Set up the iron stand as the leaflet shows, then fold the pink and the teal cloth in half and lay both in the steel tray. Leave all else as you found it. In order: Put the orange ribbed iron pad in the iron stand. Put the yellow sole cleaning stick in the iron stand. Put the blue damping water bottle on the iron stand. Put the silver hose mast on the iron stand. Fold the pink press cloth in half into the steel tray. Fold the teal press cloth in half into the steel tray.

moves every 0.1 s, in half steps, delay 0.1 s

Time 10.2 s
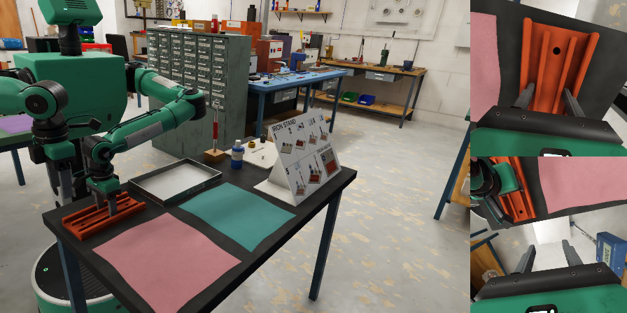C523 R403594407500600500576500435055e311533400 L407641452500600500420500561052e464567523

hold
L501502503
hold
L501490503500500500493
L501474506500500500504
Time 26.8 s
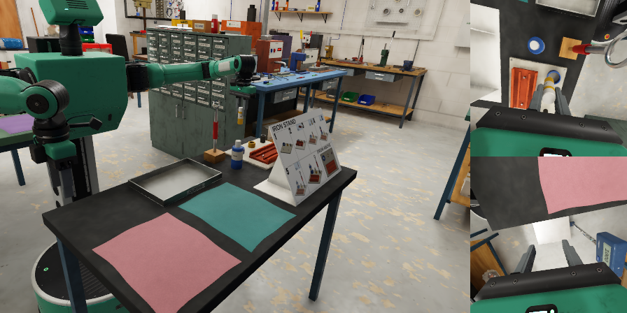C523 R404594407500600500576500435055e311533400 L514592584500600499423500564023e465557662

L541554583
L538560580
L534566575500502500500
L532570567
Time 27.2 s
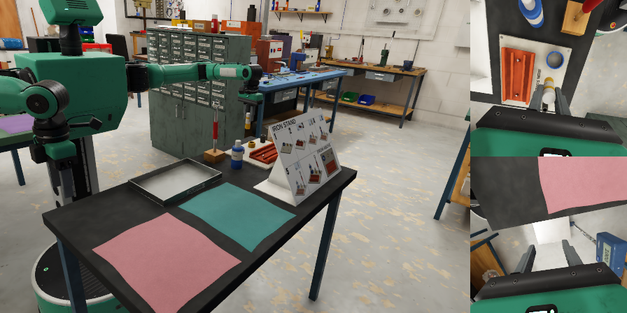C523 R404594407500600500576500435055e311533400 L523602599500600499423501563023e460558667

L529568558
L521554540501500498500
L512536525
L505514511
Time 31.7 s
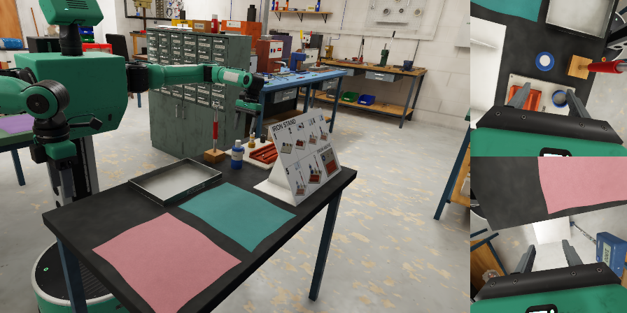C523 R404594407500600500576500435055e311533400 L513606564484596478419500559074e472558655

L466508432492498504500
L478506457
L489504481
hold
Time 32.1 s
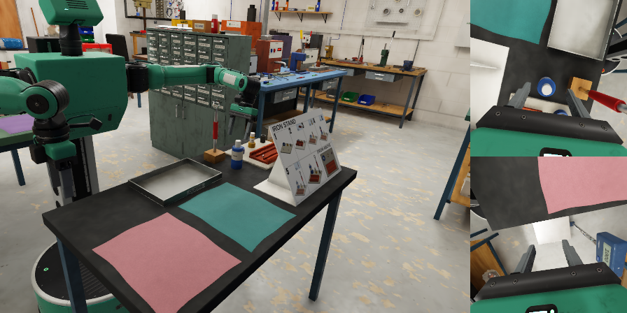C523 R403594407500600500576500435055e311533400 L508607554483595475418500558074e475558651

hold
L497498501
L498500499
L498508499
L500520500
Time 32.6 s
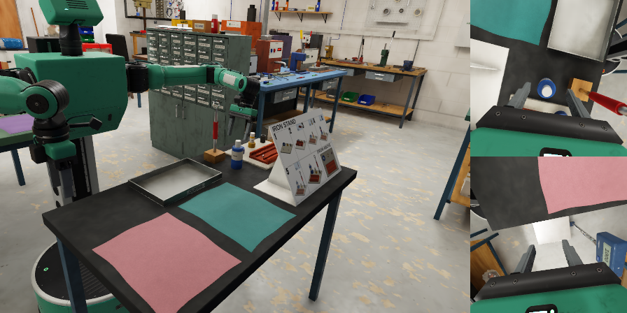C523 R403594407500600500576500435055e311533400 L508608553483595475418500558074e475559650

L500538500
L500552500
L500558500
L500556500
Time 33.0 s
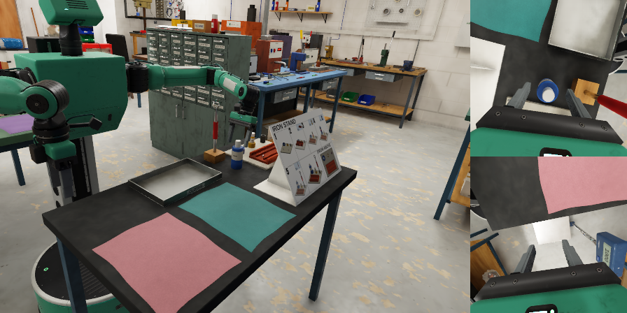C523 R403594407500600500576500435055e311533400 L509617553482595475418500558074e475560650

L497542501
L496528502
hold
L497502501
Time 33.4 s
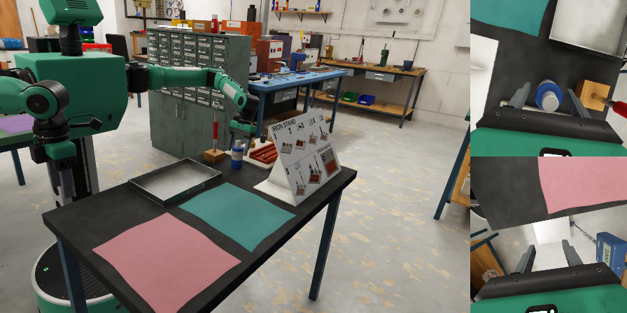C523 R404594407500600500576500435055e311533400 L509626553482595475418500558074e476562649

hold
hold
L499498502500500500470
L499500502
hold
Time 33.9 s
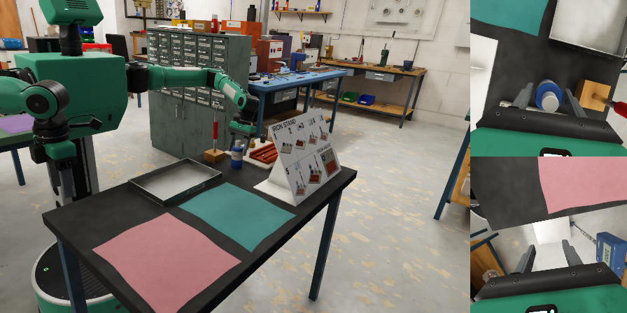C523 R403594407500600500576500435055e311533400 L509626553482595475418500558053e476562649

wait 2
L497498501500500500493
L499488502
L498476506
L497456519
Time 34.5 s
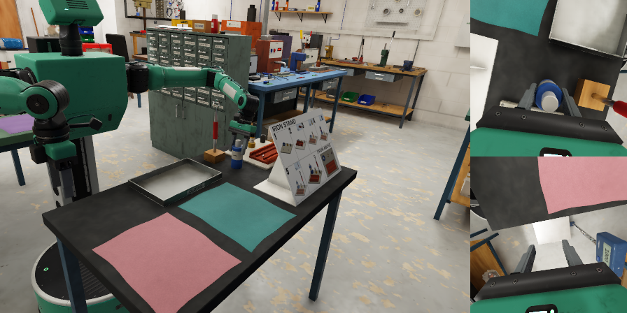C523 R404594407500600500576500435055e311533400 L509624554482595475418500558049e475562650

L496442536500502500500
L497440555500504500500
L499448574500506500500
L500462587500506500500
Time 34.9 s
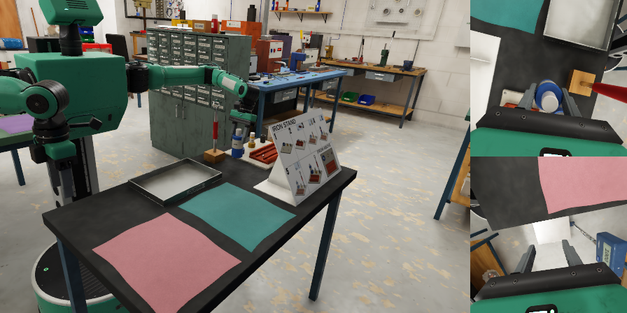C523 R403594407500600500576500435055e311533400 L509614562482595475420500559049e471560655

L502476590500506500500
L505492587500506500500
L505504580500506500500
L504510563502504501500
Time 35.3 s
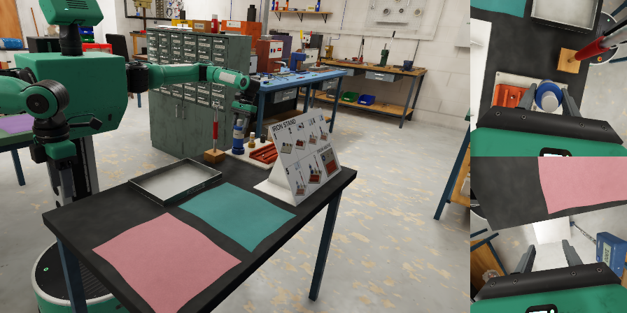C523 R403593407500600500576500435055e311533400 L510611581481595475422501563049e462559665

L501510542
L499504519
hold
hold
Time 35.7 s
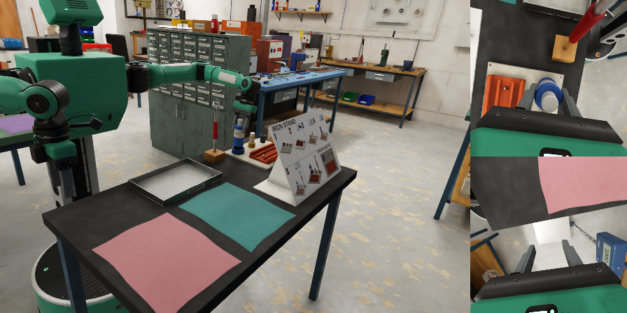C523 R404594407500600500576500435055e311533400 L511613588480595476423500564049e457558669

hold
L497502501
L497506501
L497512501
L496518499
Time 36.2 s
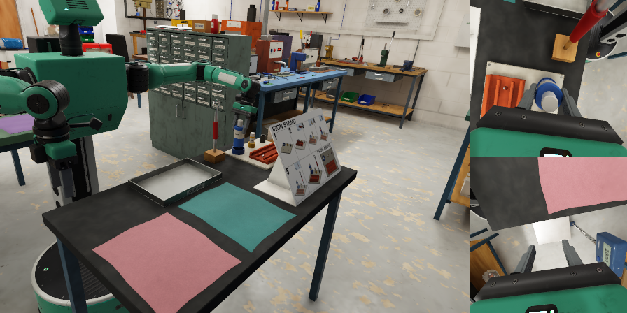C523 R404594407500600500576500435055e311533400 L511614589480595476423500564049e457558669

L496526499
L497528501
L496528499
L496526499
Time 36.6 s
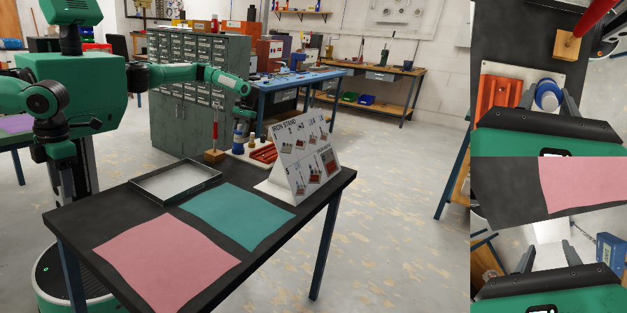C523 R404593407500600500576500435055e311533400 L510620589481595476423500564049e457558669

L496514499
L496506499
hold
hold
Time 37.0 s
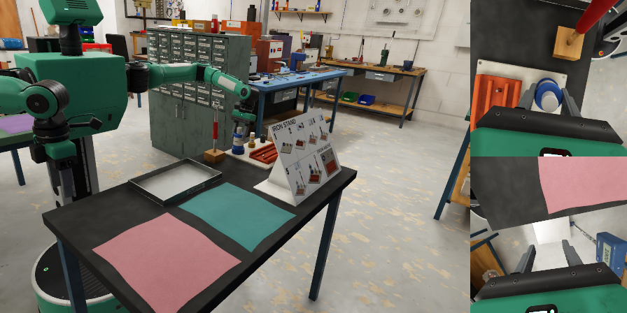C523 R403593407500600500576500435055e311533400 L510623589481595476423501564049e457559669

L497504498
hold
L497504498499500502526
hold
L498500499500500500500
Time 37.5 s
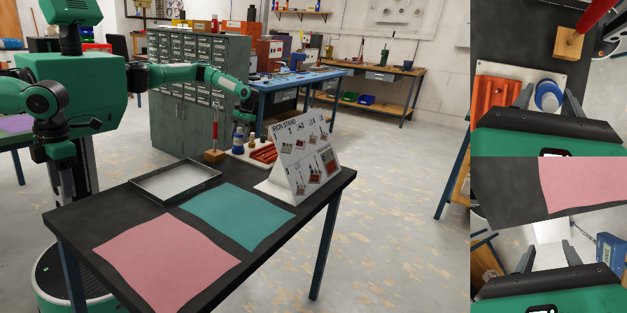C523 R403594407500600500576500435055e311533400 L510624588480595476423500564072e458559669

hold
L497492501
L497484501
L497470501
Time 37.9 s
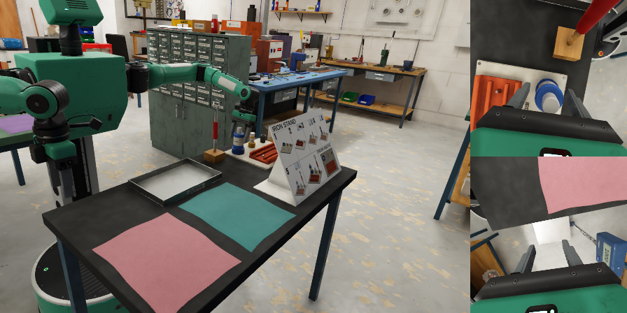C523 R403594407500600500576500435055e311533400 L510623588480595476423500564075e458559669

L497450501
L497430501
L497414498501500498500
L493408496504500498500
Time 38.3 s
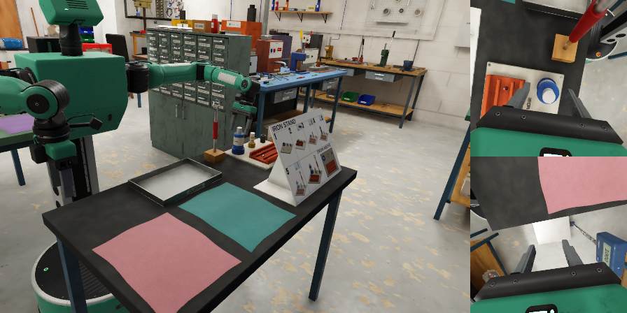C523 R404594407500600500576500435055e311533400 L510611589481595476423500564075e457558670

L488404492505500496500
L483402489509500494469
L477400487511500491500
L472402481512500489500
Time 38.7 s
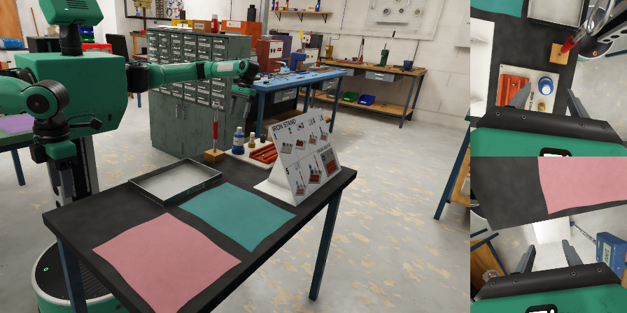C523 R404594407500600500576500435055e311533400 L508591587484597481423500564060e458558669

L464408478515500488500
L457414474515500488500e532488466
Re504498501 L448424470515500488500e533480464
L439438465514500490500
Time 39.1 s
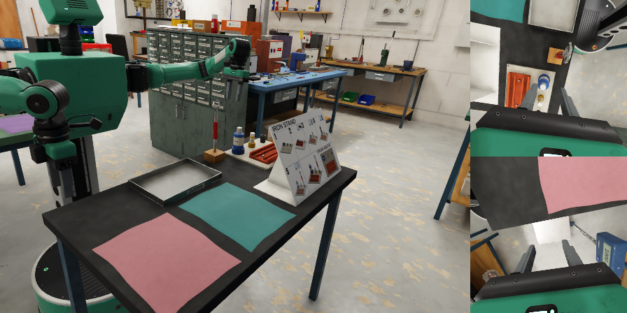C523 R404593407500600500576500435055e311533400 L500572582493599491423501564044e464556664

L433462460511500491500
L434488458509500494500
L449508468507500497500
L468514479
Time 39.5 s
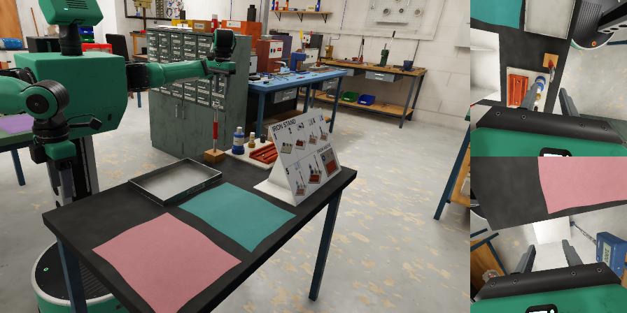C523 R403594407500600500576500435055e311533400 L487566574500600499423501564044e469553657

L484510492
L494504498
hold
hold
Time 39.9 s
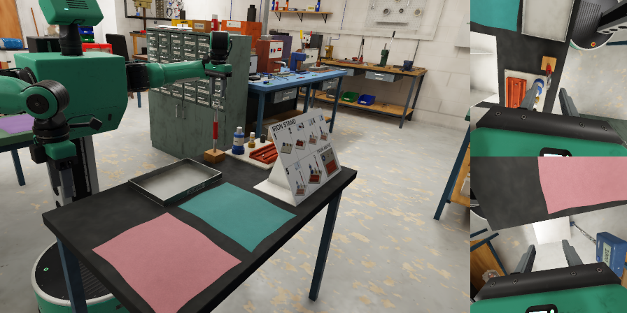C523 R403594407500600500576500435055e311533400 L484568572500600500423500564044e471553656

L497498501
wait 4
L496508502
L496520502
L497536501
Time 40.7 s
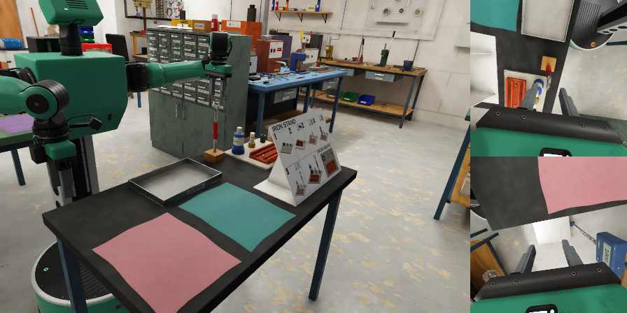C523 R403594407500600500576500435055e311533400 L484570572500600500423500564044e470553656

L498548499
L497554501
L496556499
L496554499
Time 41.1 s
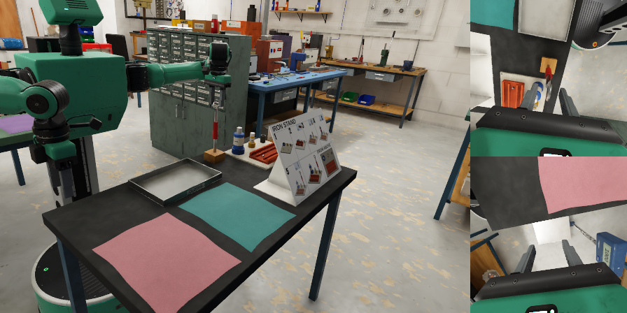C523 R403594407500600500576500435055e311533400 L484582572499600500423500564044e468555659

L497550501
L499536502
L497522501
L497510501
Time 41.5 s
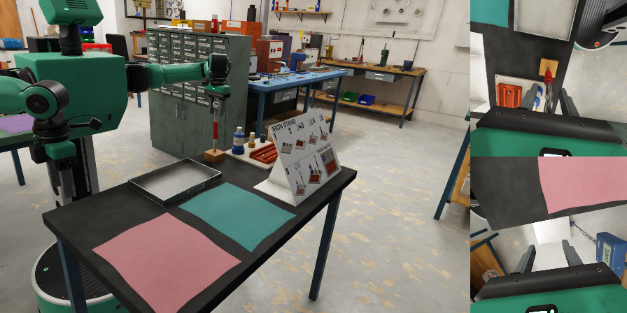C523 R403594407500600500576500435055e311533400 L484590572499600500423500564044e466557661

hold
hold
hold
L497500501499502497460
L497500501501502498460
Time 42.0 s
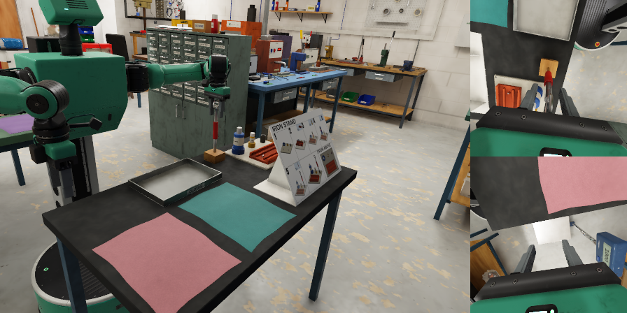C523 R403594407500600500576500435055e311533400 L484591572500600500423500564044e466557661

L497500501500500500462
hold
hold
L497498501
L497488501
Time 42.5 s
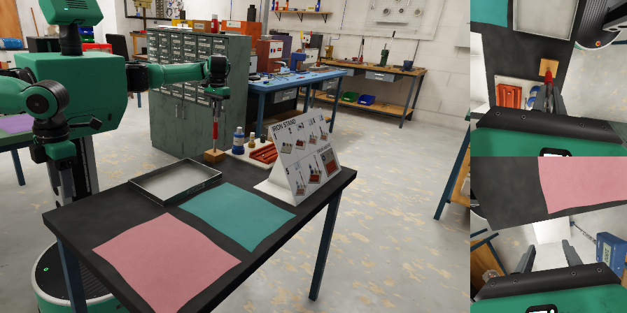C523 R403594407500600500576500435055e311533400 L484591572500600500423500564013e466557661

L497474501
L500454500
L506438499
L525434495
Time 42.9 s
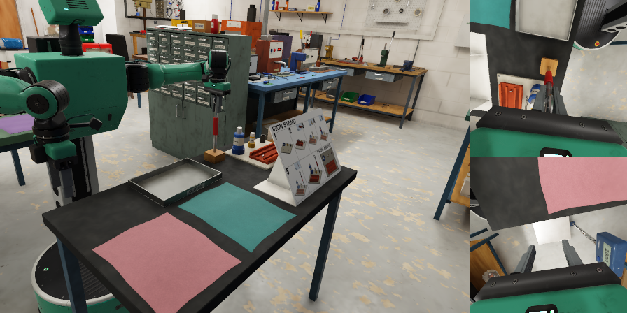C523 R404594407500600500576500435055e311533400 L484585572500600500423500564013e467556660

L548440493
L574456494e525484466
L593470497
L601480507
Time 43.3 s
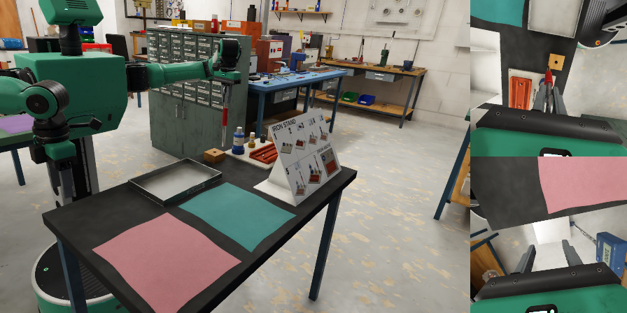C523 R404594407500600500576500435055e311533400 L500573571500600500423500564013e473553653

L602488517
L600494530
L597496543501500498500
L587498558
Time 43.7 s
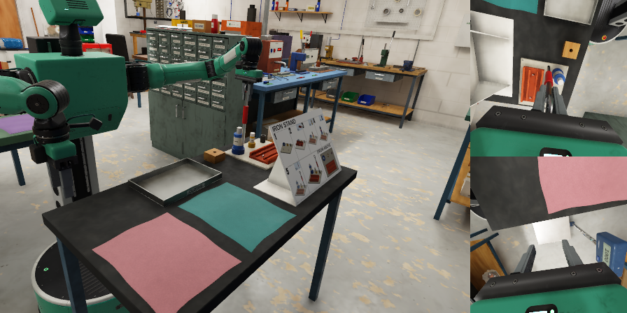C523 R404594407500600500576500435055e311533400 L519572575499600499423500564013e475553650

L579500569
L568500581
L560500590e486498517
L548502597
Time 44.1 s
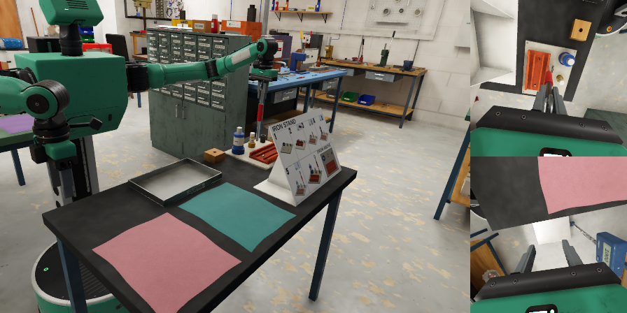C523 R404594407500600500576500435055e311533400 L535572590499600500423500564013e475553650

L536502601
L526502606
L518502606
L511504603
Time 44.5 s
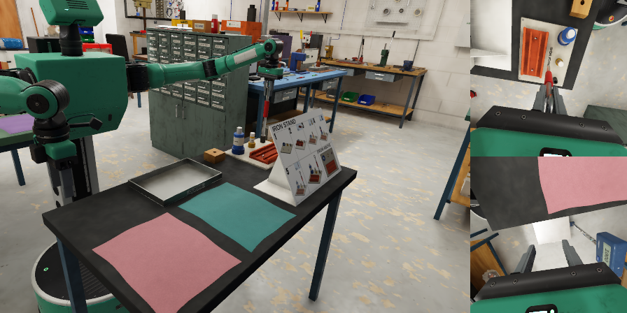C523 R404593407500600500576500435055e311533400 L543573611500600499423500564013e471554656

L506506595
L503504572
L500502548
L497500522
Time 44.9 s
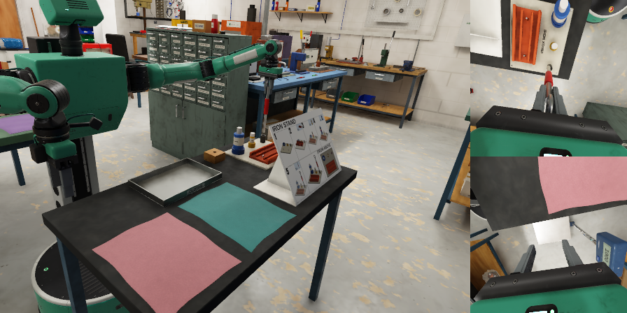C523 R404593407500600500576500435055e311533400 L545575629500600499423501564013e466555661

hold
hold
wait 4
L497494498
hold
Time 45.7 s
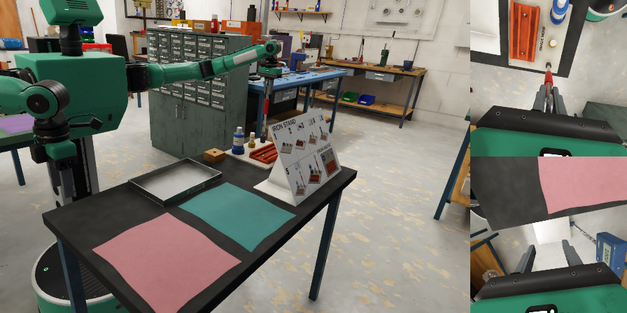C523 R404594407500600500576500435055e311533400 L545575631500600500423500564013e465556662

hold
hold
L497502501
L497506501
L497512501
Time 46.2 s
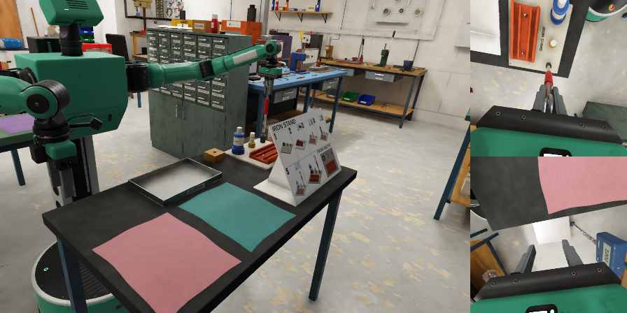C523 R404594407500600500576500435055e311533400 L545576631500600500423501564013e465556662

L497518501
L497526501
L497530501
L496532502
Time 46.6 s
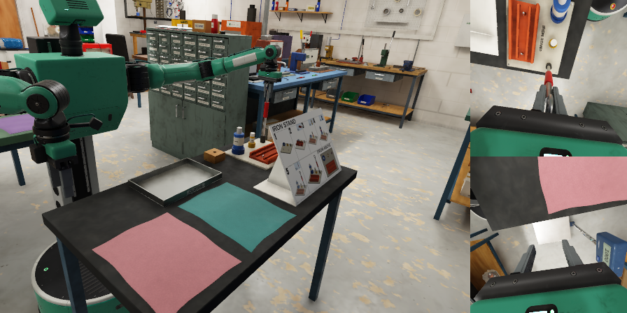C523 R404594407500600500576500435055e311533400 L546582631500600500423501564013e463557664

L497534501
L497532501
L496526499
L496516499
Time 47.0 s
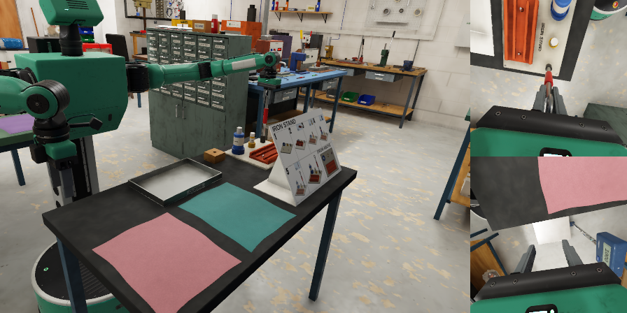C523 R404594407500600500576500435055e311533400 L546589631500600500423500564013e462557665

L497508501
hold
hold
hold
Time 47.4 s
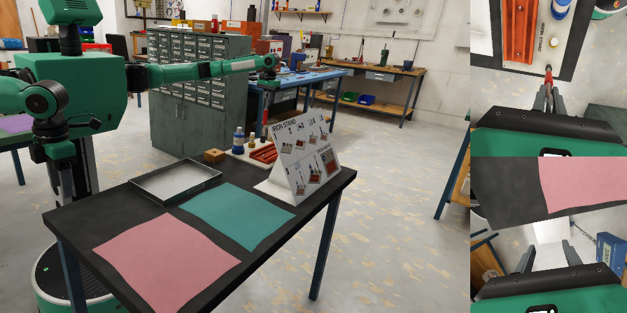C523 R403594407500600500576500435055e311533400 L545590631501600500423501564013e462557666

L497504501500500500532
hold
hold
L497494501
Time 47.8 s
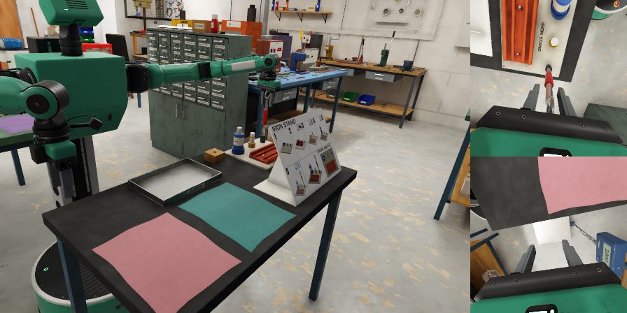C523 R404594407500600500576500435055e311533400 L546591631500600500423500564045e461558666

R502504497 L497482501
R511512495 L497466501500500500500
R524524492 L498444499
R535532487 L498428496
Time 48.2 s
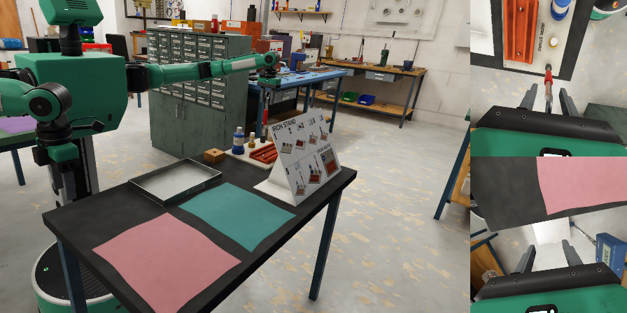C523 R407596406500600500576500435055e314534400 L546584631500600500423500564045e463557664

R538534487 L495424489
R535530487 L492430483e520482477
R534528489e525502502 L489438469500498500500e518474481
R532526488e539512502 L484452456500494500500e513468484
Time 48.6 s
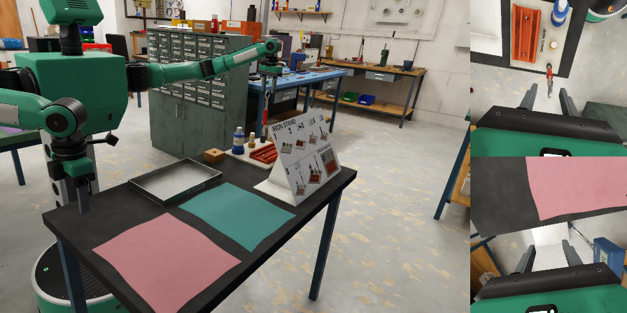C523 R414602404500600500576500435055e321536399 L545571628500600500423501564045e466555662

R531524489 L480458443500494500511e511466483
R535526487 L477462427500490500500e512468482
R539534485 L470472411500484500500
R544536484 L468480397500476500500
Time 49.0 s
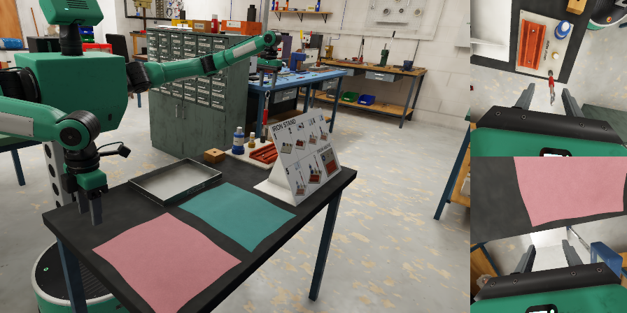C523 R422608401500600500576500435055e329538400 L541564615500600500419500559056e468549659

R546538485 L465488393500470500500
R544538484 L463494394498464499500
R542538484 L463498394498458499500e520474466
R542540484 L462502395498452499500e523476462
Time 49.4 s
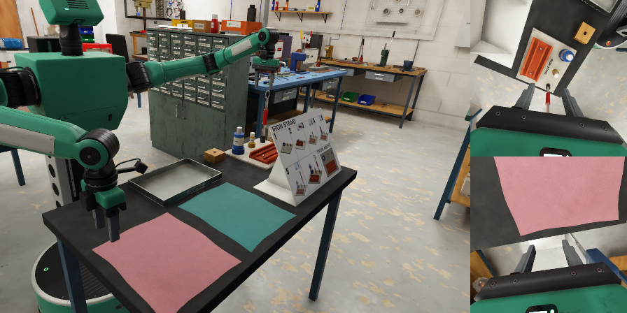C523 R432617398500600501576501435055e340543401 L534562593501600500408500538056e472545653

R540542486 L462506395498448499500e527480456
R540542486 L462514395499446502500e527480453
R538544487 L462516395497444501500e527478448
R532538488 L462518395498444499500e527480446
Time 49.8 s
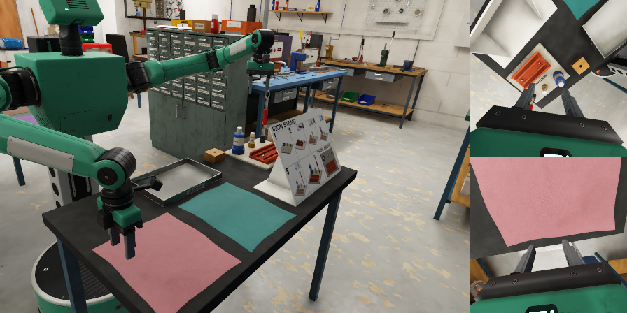C523 R442626395500600501576501435055e350549404 L527565571500600500400500501056e477541645

R523532491 L460522397498444499500e527482441
R514520497 L459524399498444499500e525484440
R506508499 L461526400498444499500e525482433
R500500500 L461528400497444501500
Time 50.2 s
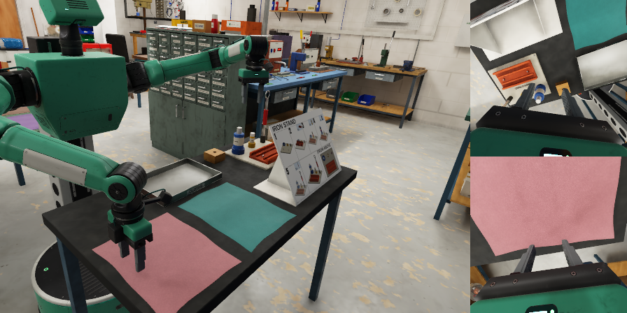C523 R446632393500600501576500435055e357554407 L519570549501600500408501460056e482537634

L463530401497444501500
L463534401500444500500
L463536401500444500500e518488418
L462538402498444499500e515488416
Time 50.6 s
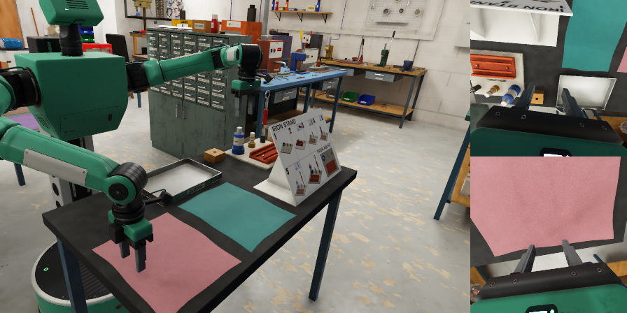C523 R447633393500600500576500435055e357554407 L512577527500600501432500427056e486534619

L462538405498444499500e513492415
L462540405498444499500e511498411
L465542405498446499500e508502409
L465544405498446499500e503506408
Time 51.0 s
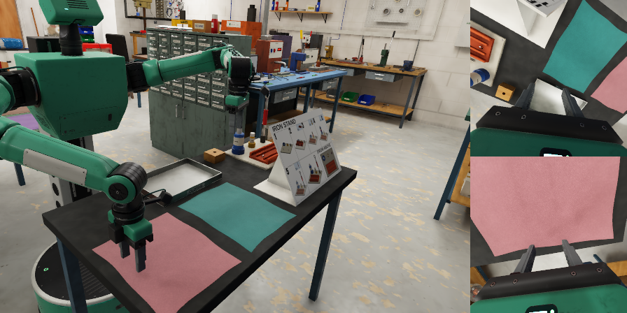C523 R447633393500600500576500435055e357554407 L503587504500600501472501404056e489532596

L464544406498444499500e500508406
R497498501 L464544406498444499500e495512403
L465546407498444499500e490514402
L465548407498444499500e486518402
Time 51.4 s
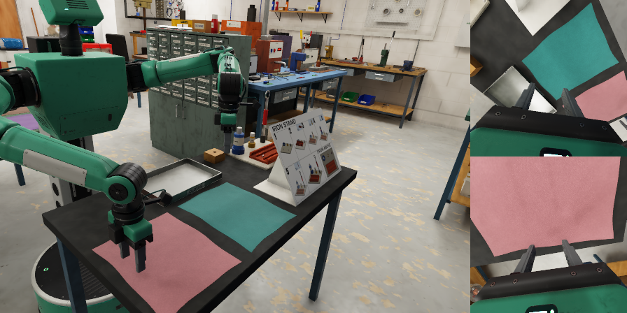C523 R446633393500600500576500435055e357554407 L497596486500600501508501400056e489533581

L467548409498446499500e482522401
L469550410498448499500e477526401
L469550410498450499500
L469552410498454499500
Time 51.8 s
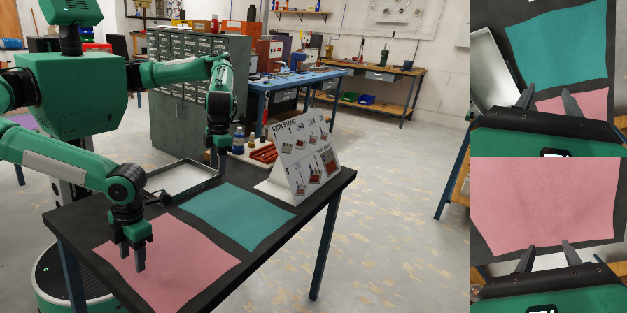C523 R446633393500600500576500435055e357554407 L490607466500600501546501411056e485537561

L469554412498460499500
L469554412497466498500
L472554412497474498500e445546401
L474556416498480499500
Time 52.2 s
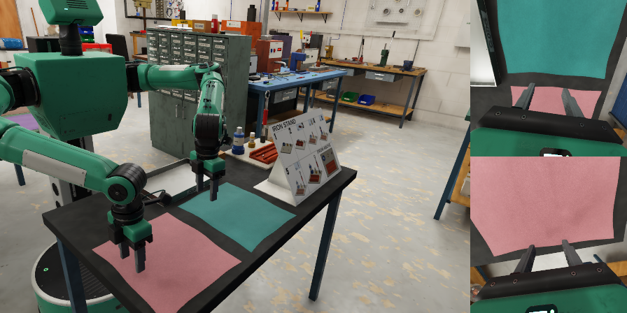C523 R446633393500600500576500435055e357554407 L484619447500600500569500428056e478545541

L476558424498486499500
L481550442498492499500
L488536461498496499500
L496518481
